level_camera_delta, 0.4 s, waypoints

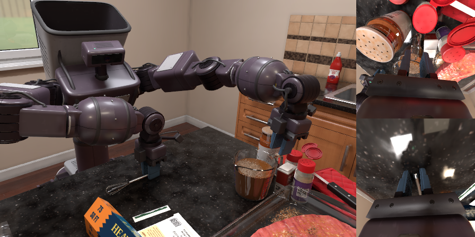R -78 469 708, 0 100 0, 66 0 -75, 22. L 293 349 660, -9 99 9, 44 12 -89, 24. Camera 1397, 1 38 93, 100 -2 0

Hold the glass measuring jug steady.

L499503501
